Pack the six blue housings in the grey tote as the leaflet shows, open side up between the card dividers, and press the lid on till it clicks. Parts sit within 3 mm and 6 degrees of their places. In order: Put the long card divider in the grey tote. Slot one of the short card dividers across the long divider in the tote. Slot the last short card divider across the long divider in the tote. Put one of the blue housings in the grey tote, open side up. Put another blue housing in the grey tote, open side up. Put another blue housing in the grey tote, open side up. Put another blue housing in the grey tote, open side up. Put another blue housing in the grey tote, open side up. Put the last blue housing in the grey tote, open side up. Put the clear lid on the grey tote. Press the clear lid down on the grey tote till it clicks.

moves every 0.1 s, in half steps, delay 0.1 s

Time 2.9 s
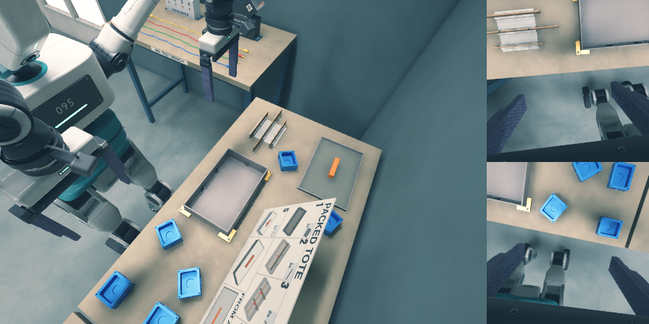C556 R428617297500600500453500412128e375584258 L488622400502600502455503411128e445565460

hold
R500494500 L500494500
R500480500e500482500 L500480500e500482500
R500464500e500464500 L500464500e500464500
R500456500e500456500 L500456500e500456500
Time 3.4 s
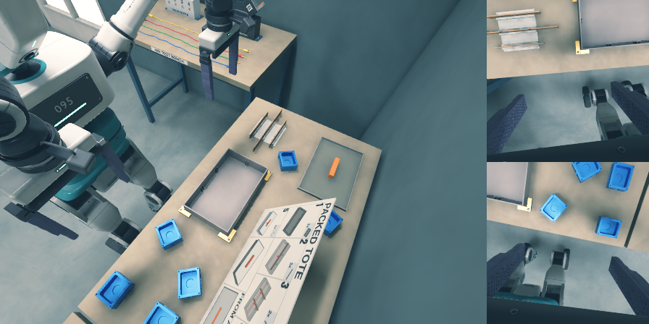C556 R428614297500600500453500412128e375583258 L488618400502600502455503411128e445563460

R500456500e500458500 L500456500e500458500
R500464500e500460500 L500464500e500460500
R500478500e499474497 L500478500e501472503
hold
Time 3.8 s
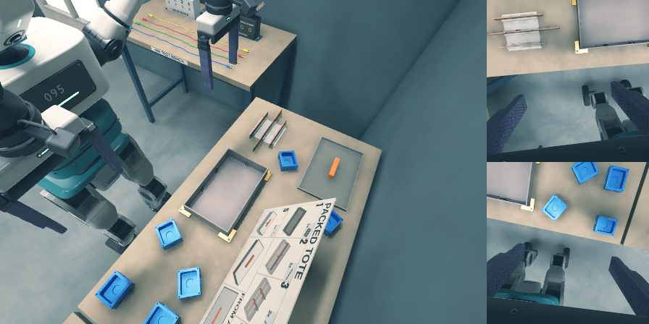C556 R428605297500600500453500412128e375573258 L488610400502600502455503411128e444554460

hold
hold
L500500500
hold
hold
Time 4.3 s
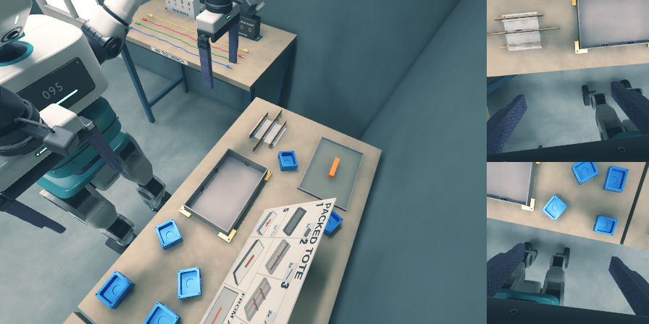C556 R428605297500600500453500412128e375572258 L488609400502600502455503411128e445553461

L501498503
L502496507498500499500
L503494511497498497500
L505492516497498497500e486498517
L506488521495498496500e483498520
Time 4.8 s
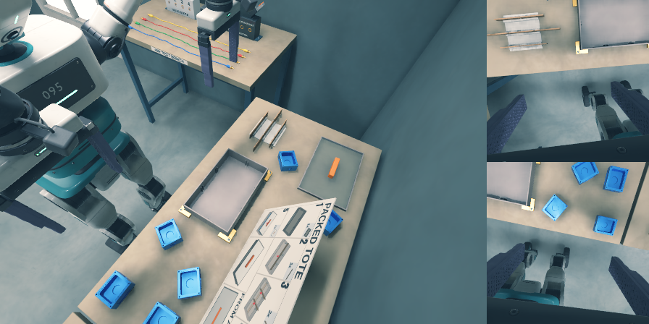C556 R428605297500600500453500412128e375572258 L488609401503600501456503410128e444553462

L505486525493498496500e482502526
L506486529493498496500e480506531
L506486533491498495500e477506533
L506486535489498495500e474508536
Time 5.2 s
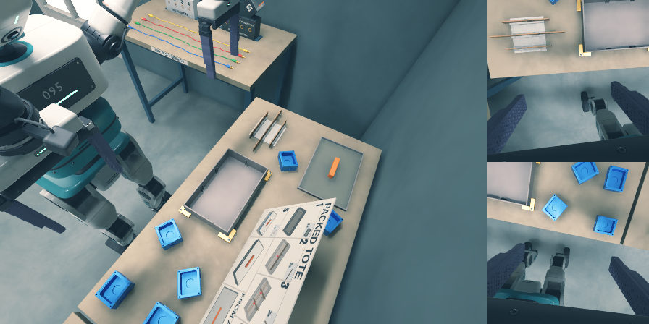C556 R428605297500600500453500412128e375572258 L490606407506600496457499410128e440553468

L504486535489500495500e475514540
L503488537487500494500e474520542
L503488537485500493500e472524544
L501490536485502493500e472528544
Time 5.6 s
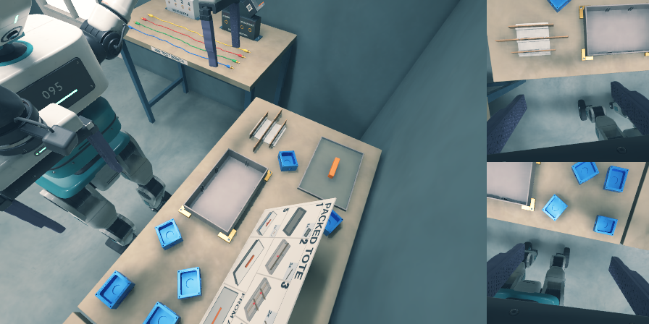C556 R428605297500600500453500412128e375572258 L491603414511599487458493410128e434557477

L500494534483502493500e474532542
L500498527482504492500e474538542
L499500523482506492500e479544540
L497502516482508492500e485550535
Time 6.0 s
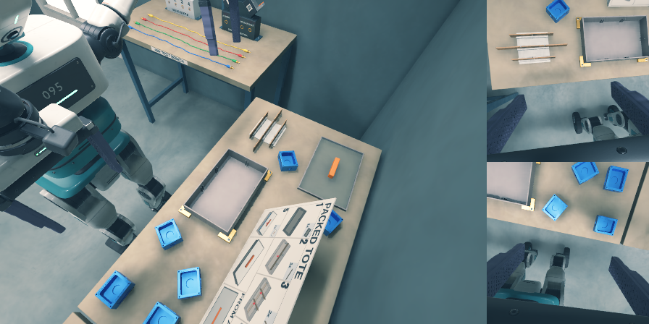C556 R428605297500600500453500412128e375572258 L491601421516595474455483412128e428564487

L496502507480512492500e488554532
L497504497478516491500e492556527
R500500500 L496504486478518491500e499562523
L493504477478518489500e505562516
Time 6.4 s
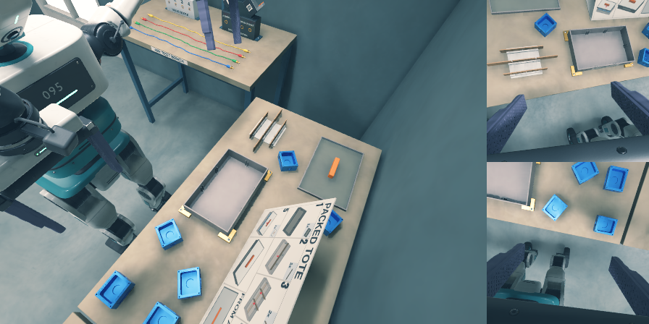C556 R428605297500600500453500412128e375572258 L491602422520588457446473420128e425577494

L494500467478520489500e512560510
L492492458475518492500e518560503
L490484451473510500500e524554497
L489472446470502508500e528542492
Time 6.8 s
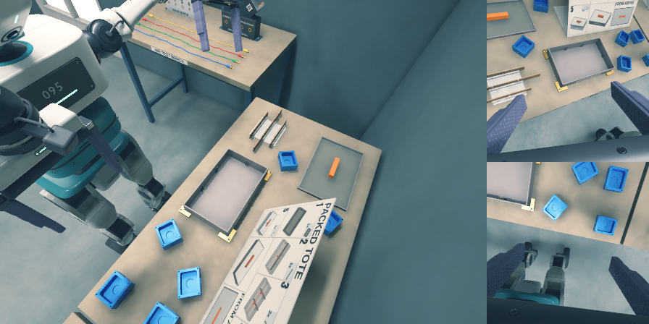C556 R428605297500600500453500412128e375572258 L489601415519577439433465435128e428591496

L488464446470496516500e529538486
L486458443470494522500e531534482
Re500496500 L485458441473494527500e538526478
Re499498502 L486474437480492538500e545520470
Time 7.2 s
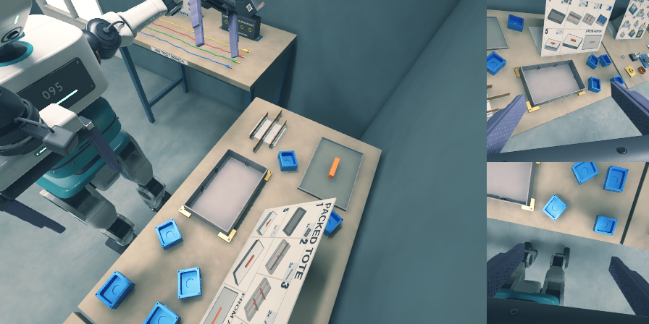C556 R428605297500600500453500412128e375572258 L486594403512563423439444444128e435600494

L488508431493486550500e554518462
L492544432509480559500e552510460
L492568437521478561500e549506457
L490576445528476557500e545504457
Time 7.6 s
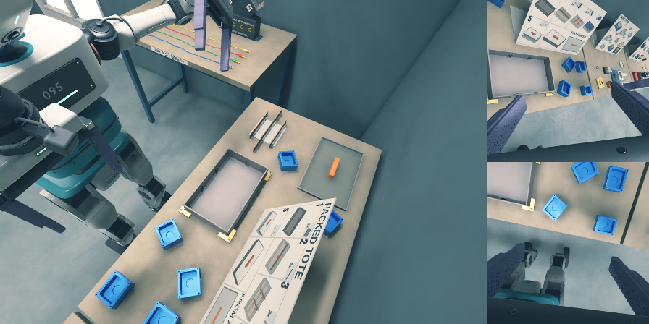C556 R428605297500600500453500412128e375572258 L483596388498561421469424442128e445603486

L486578450533472550500e541500456
L485572453536470545500e539494456
L484568457538470539500e538488453
L486564464538470533500e533484454
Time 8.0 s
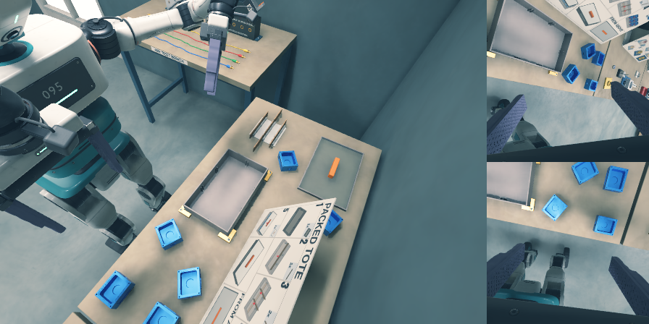C556 R428605297500600500453500412128e375572258 L480613377486576436512437423128e455603475

L486560472538468526500e526480456
L488556477538466520500e523478459
L491552482538466514500e521476458
L493546489537468509500e519474460
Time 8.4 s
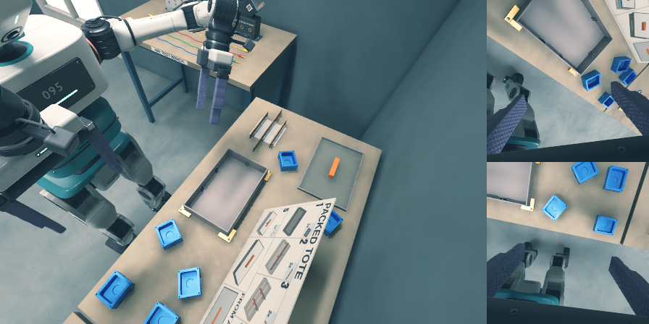C556 R428605297500600500453500412128e375572258 L477627371481588456543467416128e462599465

L495540494534468506500e517476459
L499536497531468501500e513478464
L502532501528470498500e510476468
L503528503526472496500e507472471
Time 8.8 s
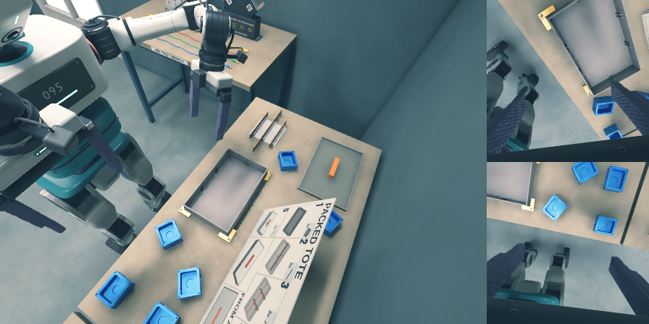C556 R428605297500600500453500412128e375572258 L475636370485596477564491424128e466593456

L505524506523474495500e505478476
L506518508521476494500e505482478
L508514509517478493500e503480478
L508512507514482494500e502482482
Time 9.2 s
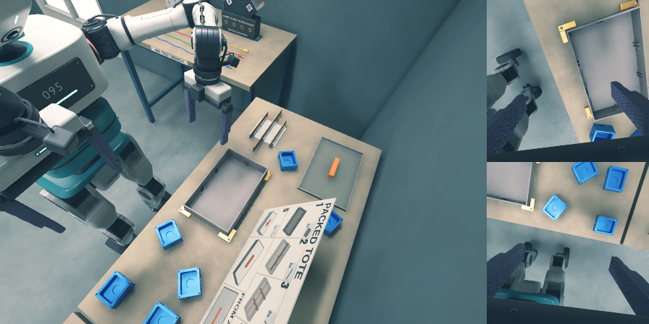C556 R428605297500600500453500412128e375572258 L476641372492599492578502438128e467588450

L505510506513486493500e502484482
L505506506510488495500
L503504505506492495500
L503502503503496497500
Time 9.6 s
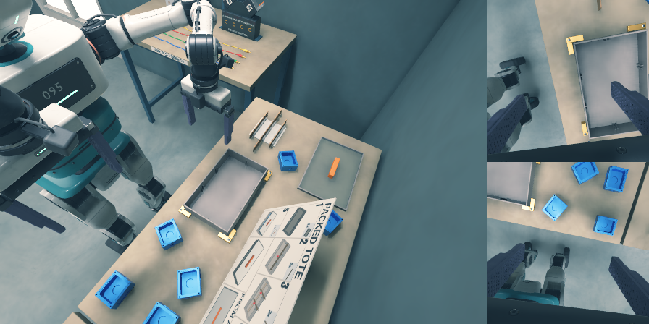C556 R428605297500600500453500412128e375572258 L477643373497600501585504448128e468585446

hold
hold
L515508511500500500460
L534518525500500500460
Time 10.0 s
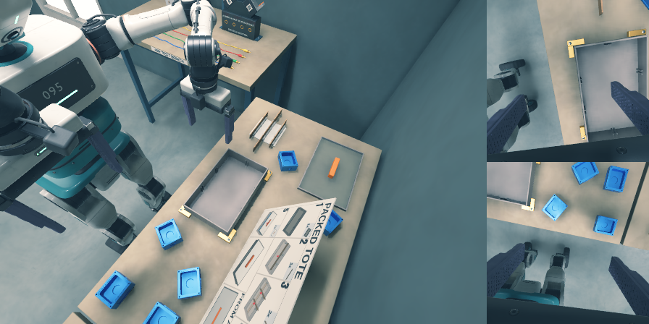C556 R428605297500600500453500412128e375572258 L478643374498600503586503450128e468585446

L548530540499500502460
L560536550
L569540555500498500460
L573540556501498498460e490514531
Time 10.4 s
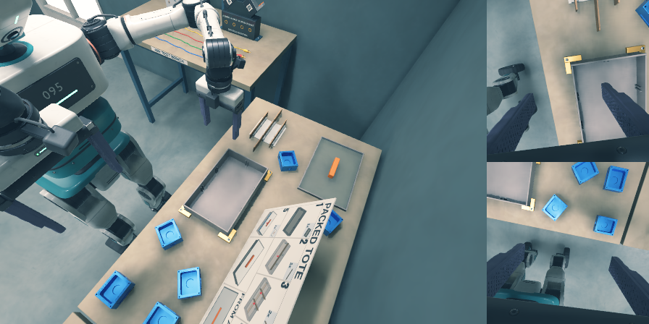C556 R428605297500600500453500412128e375572258 L488649382497600503586504450089e467589452

L574542557501500498460
L574542557501500498480
L574544557
L574544557
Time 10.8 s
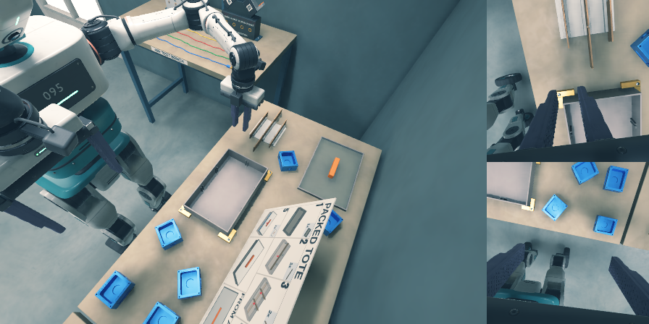C556 R428605297500600500453500412128e375572258 L504659394497600503587504450030e465593457

L573544554
L571544554
L570542551e507510485
L565538547
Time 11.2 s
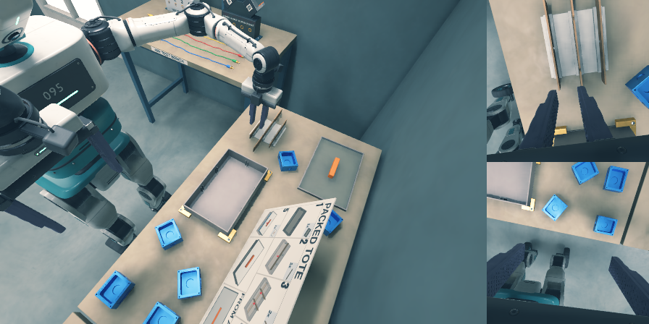C556 R428605297500600500453500412128e375572258 L520668407497600503587504450030e466598457

L555524538
L539514529
L521504513
L507500504
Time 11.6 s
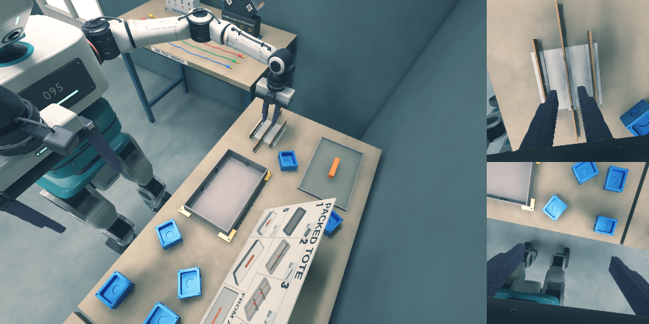C556 R428605297500600500453500412128e375572258 L532674416497600503587504450030e468600452

hold
hold
L500514500
L499528502
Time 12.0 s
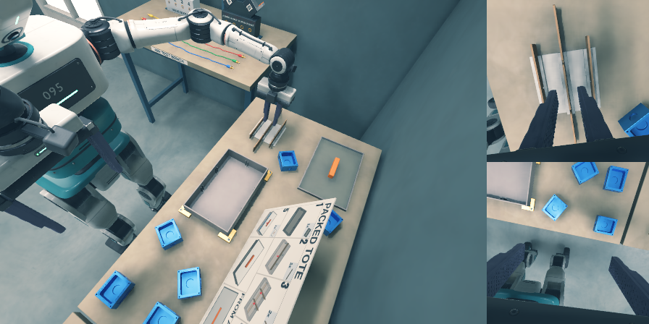C556 R428605297500600500453500412128e375572258 L533675416498600503587503450030e468600452

L499536502
L499536502
L497532501
L500524500
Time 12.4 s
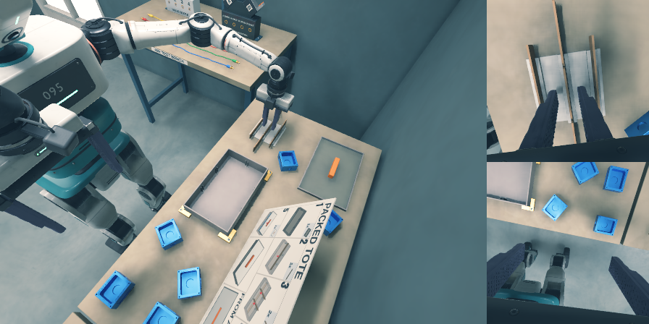C556 R428605297500600500453500412128e375572258 L532682417498600503587503450030e468603452

L500514500
L500504500
L500500500
L500500500500500500470
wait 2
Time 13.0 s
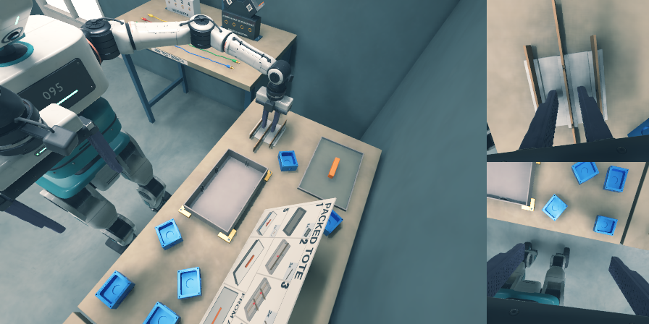C556 R428605297500600500453500412128e375572258 L532685417498600503587503450030e468605452

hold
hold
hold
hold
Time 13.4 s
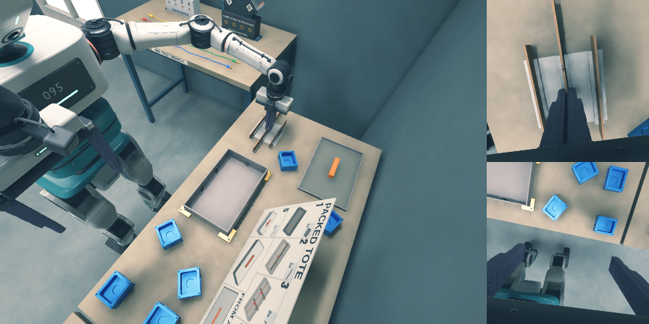C556 R428605297500600500453500412128e375572258 L532685417498600503587503450002e468605451

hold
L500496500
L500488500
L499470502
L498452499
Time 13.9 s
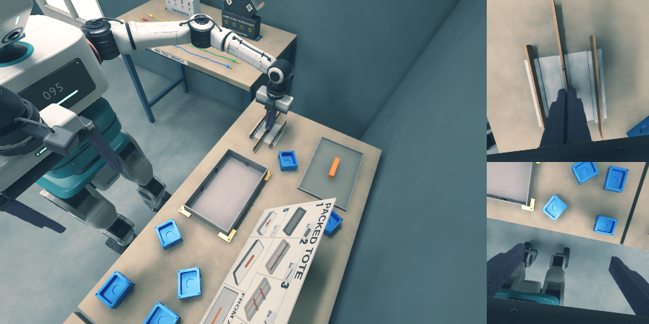C556 R428605297500600500453500412128e375572258 L532683417498600503587503450002e468604452

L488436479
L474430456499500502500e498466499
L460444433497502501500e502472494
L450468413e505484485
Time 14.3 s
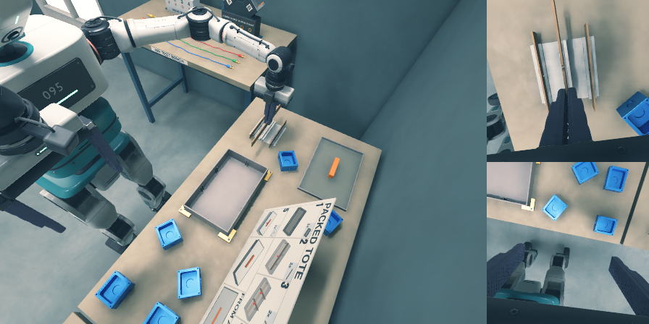C556 R428605297500600500453500412128e375572258 L529669410498600502587503450002e467599453

L448488406497500503500e508492473
L446496404e511498466
L446500404e510498461
L446502404497500501500e509496459
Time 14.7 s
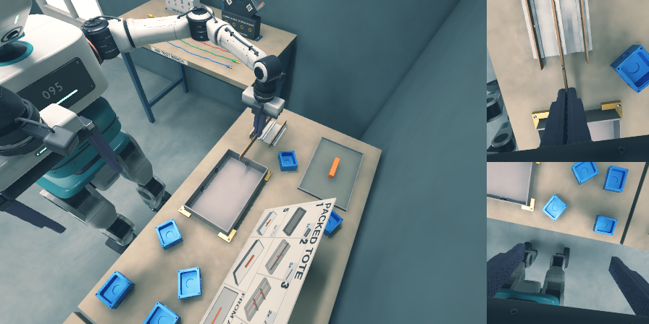C556 R428605297500600500453500412128e375572258 L517667389497600501587503450002e469596448

L446500404495500503500
L446500404
L448502404497500501500
L450502407497500501500
